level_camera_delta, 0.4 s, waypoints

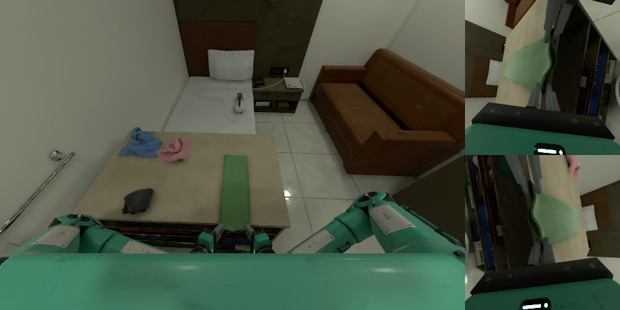R 63 690 180, -34 52 78, 3 -83 56, 5. L -49 686 178, 41 52 75, -2 83 -56, 12. Base. Head 0 50. Camera 1507, 0 77 64, 100 0 0

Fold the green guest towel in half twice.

R500500500500500500499 L500496501500500500505 B500500500
